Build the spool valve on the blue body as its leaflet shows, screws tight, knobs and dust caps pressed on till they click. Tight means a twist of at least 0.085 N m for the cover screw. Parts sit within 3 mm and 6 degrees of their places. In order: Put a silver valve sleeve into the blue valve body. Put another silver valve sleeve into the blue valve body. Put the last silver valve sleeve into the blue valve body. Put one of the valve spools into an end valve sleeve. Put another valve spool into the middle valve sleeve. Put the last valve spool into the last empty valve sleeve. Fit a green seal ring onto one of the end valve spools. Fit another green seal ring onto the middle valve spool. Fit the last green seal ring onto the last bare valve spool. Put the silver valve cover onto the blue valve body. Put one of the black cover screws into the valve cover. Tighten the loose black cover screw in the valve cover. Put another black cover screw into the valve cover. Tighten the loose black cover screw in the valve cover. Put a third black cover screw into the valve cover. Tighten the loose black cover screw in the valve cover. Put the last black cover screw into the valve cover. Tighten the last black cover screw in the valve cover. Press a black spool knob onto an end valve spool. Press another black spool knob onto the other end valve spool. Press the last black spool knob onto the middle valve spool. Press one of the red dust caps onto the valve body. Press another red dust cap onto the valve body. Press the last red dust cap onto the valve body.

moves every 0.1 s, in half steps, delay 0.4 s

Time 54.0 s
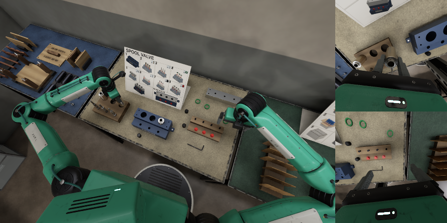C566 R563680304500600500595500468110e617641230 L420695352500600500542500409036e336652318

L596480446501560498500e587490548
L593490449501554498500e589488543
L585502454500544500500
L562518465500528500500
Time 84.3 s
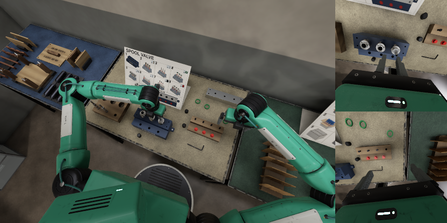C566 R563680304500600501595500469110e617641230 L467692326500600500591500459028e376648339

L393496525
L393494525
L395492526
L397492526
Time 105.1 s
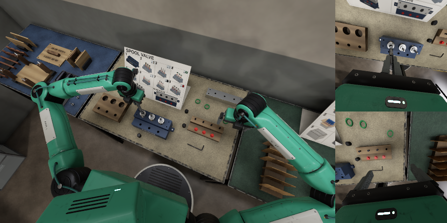C566 R563680304500600501595500469110e617641230 L449677336500600500591500459007e358641332

L496498499
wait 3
L498502499
L498506499
L498508499
L499510497
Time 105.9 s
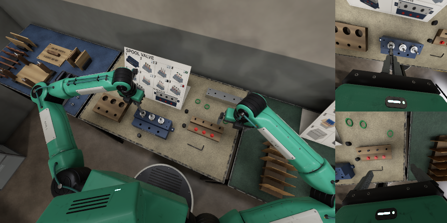C566 R563680304500600501595500469110e617641230 L449677336500600500591500459007e358641332

L499510497
L499510497
L499508497
L499506497
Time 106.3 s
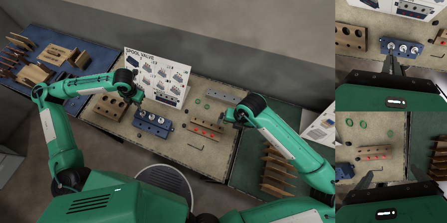C566 R563680304500600501595500469110e617641230 L449679336500600500591500459007e357642332

L498502499
L498500499
hold
hold
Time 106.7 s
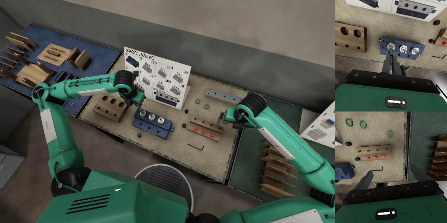C566 R563680304500600501595500469110e617641230 L449682336500600500591500459007e357643332

L499506497
L499518497
L499530497
L499536497
L499540497
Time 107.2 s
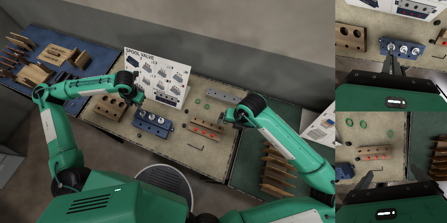C566 R563680304500600501595500469110e617641230 L449682336501600500591500459007e357644332

L499540497
L499540497
L499540497e500514500
L499540497e500510500
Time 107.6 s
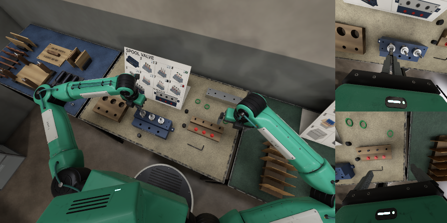C566 R563680304500600501595500469110e617641230 L449689336500600500591500460007e356648332

L499538497e498514499
L499530497
L498520499
L498512499
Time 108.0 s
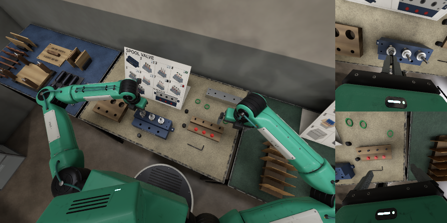C566 R563680304500600501595500469110e617641230 L449698336500600500591500459007e356651332

L499508497
hold
hold
L498502499500500500515
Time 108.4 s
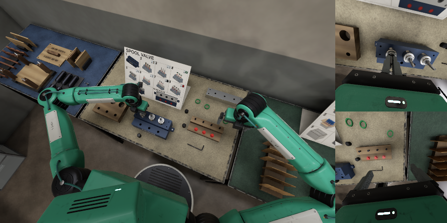C566 R563680304500600501595500469110e617641230 L449705336500600500591500459007e355654331

hold
hold
hold
R495504507500500500460 L499486497
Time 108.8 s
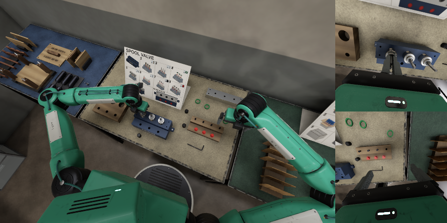C566 R563680304500600501595500469110e617641230 L449705336500600500591500459019e356654331

R487516525500500500460 L501466498
R477532547500502500460 L496448501
R469546568500502500461 L489438500
R461554579500504500500 L464442504
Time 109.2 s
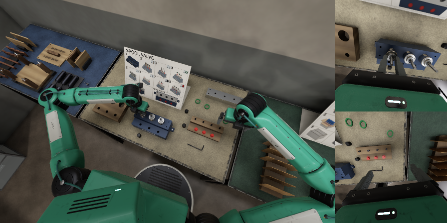C566 R562680305500600501595500469110e617641231 L449705336500600500591500459022e355654331

R459554585e462514586 L431456509
R456554586503504499500e459516583 L403470514
R457552584503506499500e453518583 L392478516
R460554586 L391484520
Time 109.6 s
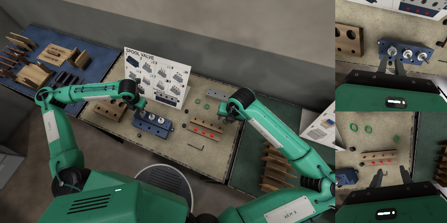C566 R557689318500600500594500467050e612644244 L446693336500600500591500459022e353649330

R462554586502504501500 L391486520
R462554586502504501500 L391484520
R462552586502506501500 L389486517
R462552586 L389486517499500502540
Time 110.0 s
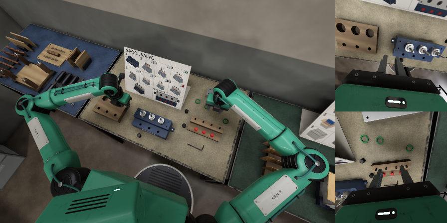C566 R548701337500600500593500464050e603648261 L424688340501600500591499459022e335648317

R464554581503504499500 L391484518499500502540
R473554563 L393482519501500503540
R484552539 L394482517501500503540
R494542517 L403480514500500500540
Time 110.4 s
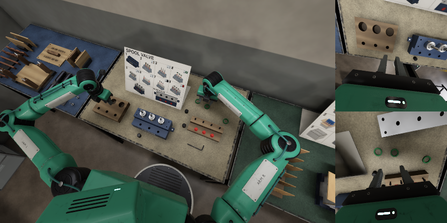C566 R539713356500600500592500461050e589654277 L400686345501600500591499459023e320649300

R499528504 L417482512500500500526
R502514501 L435486508
R501508498 L457488506
L478492503
